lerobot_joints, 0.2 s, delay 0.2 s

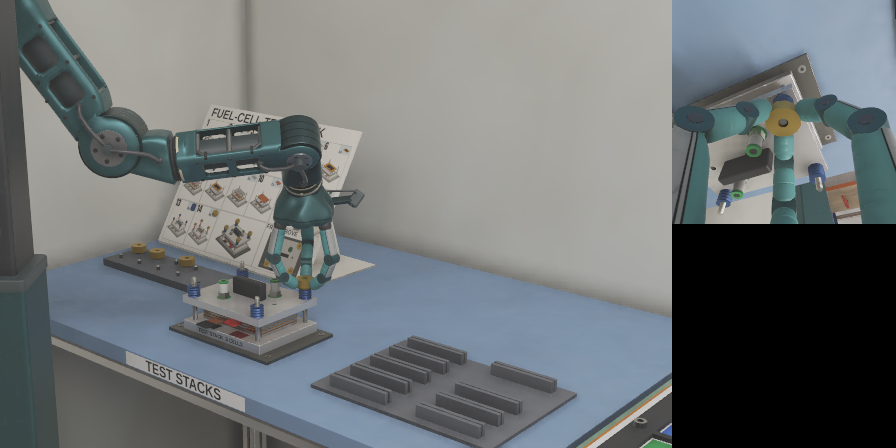R joints 89 26 71 40 -92 98, 160 -453 89, 0 0 -100, -100 6 0, 22, tips 0 -20 150, 17 10 151, -16 9 150. Torso joints 832. Base. Camera -1459 -525 641, 96 1 -27, 2 -100 0
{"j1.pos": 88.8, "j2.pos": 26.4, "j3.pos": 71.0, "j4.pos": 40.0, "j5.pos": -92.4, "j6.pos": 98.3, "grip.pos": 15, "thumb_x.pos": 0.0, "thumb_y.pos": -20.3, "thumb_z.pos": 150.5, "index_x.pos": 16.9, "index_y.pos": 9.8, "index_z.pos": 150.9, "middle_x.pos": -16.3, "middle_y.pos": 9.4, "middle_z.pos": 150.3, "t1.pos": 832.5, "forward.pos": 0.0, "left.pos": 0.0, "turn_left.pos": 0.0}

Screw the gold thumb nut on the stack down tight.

{"j1.pos": 88.2, "j2.pos": 22.9, "j3.pos": 76.8, "j4.pos": 37.5, "j5.pos": -85.1, "j6.pos": 111.4, "grip.pos": 5, "thumb_x.pos": 0.0, "thumb_y.pos": 4.9, "thumb_z.pos": 135.3, "index_x.pos": -15.4, "index_y.pos": -8.4, "index_z.pos": 125.5, "middle_x.pos": 15.0, "middle_y.pos": -8.8, "middle_z.pos": 125.1, "t1.pos": 832.6, "forward.pos": 0.1, "left.pos": 0.0, "turn_left.pos": 0.0}
